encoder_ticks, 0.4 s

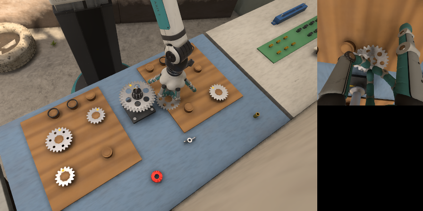R joints -28 53 97 0 30 59, 537 256 41, 0 0 -100, 86 -51 0, 10, tips 0 -12 133, 100 -32 140, 7 10 132, -8 12 133, -97 -32 142. Torso joints 805. Base. Camera 942 21 770, -43 20 -88, 33 94 5
1729,2651,3154,2052,2388,2717,10,0,-12,133,100,-32,140,7,10,132,-8,12,133,-97,-32,142,805,0,0,2048

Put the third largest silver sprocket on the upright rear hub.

1716,2638,3204,2073,2356,2710,0,0,-5,126,100,-32,141,3,6,128,-4,5,127,-100,-33,140,805,0,0,2048
